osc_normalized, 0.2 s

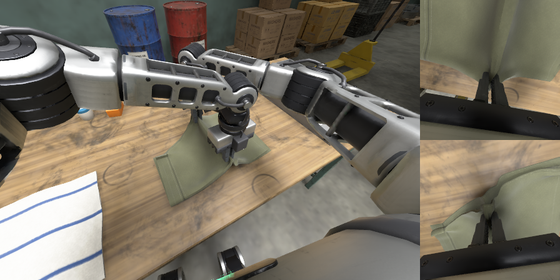R 547 -109 87, 0 0 -100, 23 -97 0, 8. L 356 -153 89, 0 0 -100, 22 -97 0, 7. Base. Head -17 49. Camera 115 -23 466, 63 -20 -75, -30 -95 0

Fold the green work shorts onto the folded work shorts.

[0.002, 0.001, 0.017, 0.000, 0.000, 0.000, 0.88, 0.001, -0.005, 0.023, 0.000, 0.000, 0.000, 0.88, 0.000, 0.000, 0.000, 0.000, 0.000]
